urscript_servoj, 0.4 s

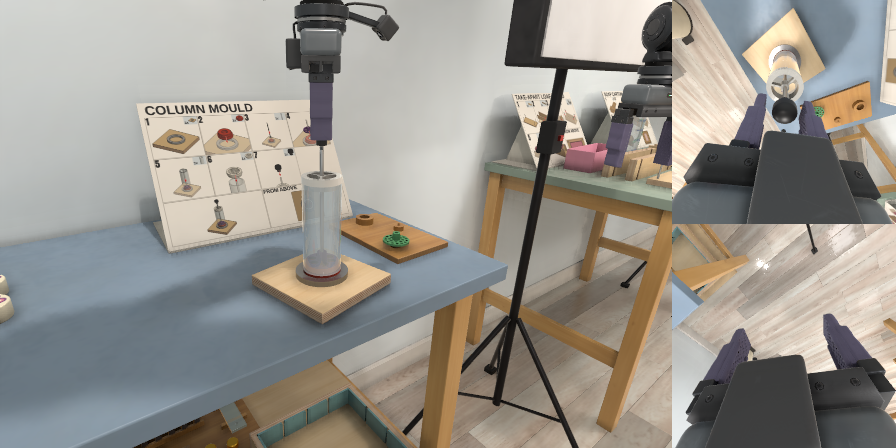R joints -30 8 -19 116 28 -85 -8, 238 -196 190, 0 0 -100, 0 -100 0, 94. L joints 25 80 -74 123 -51 -32 -161, 221 374 250, 0 0 -100, 98 -18 0, 43. Torso joints 786. Base. Camera -340 463 320, 92 -18 -35, -19 -98 1
servoj([-0.5153, 0.1365, -0.3249, 2.0163, 0.4935, -1.4752, -0.1430]) # right
rq_move(0) # right
servoj([0.4370, 1.4049, -1.2869, 2.1445, -0.8867, -0.5557, -2.8089]) # left
rq_move(137) # left
set_torso([0.786])
set_base([0.000, 0.000, 0.0000])

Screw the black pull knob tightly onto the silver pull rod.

servoj([0.4913, 1.4179, -1.3434, 2.1580, -0.8735, -0.5526, -2.1994]) # left
set_base([0.000, 0.000, 0.0002])
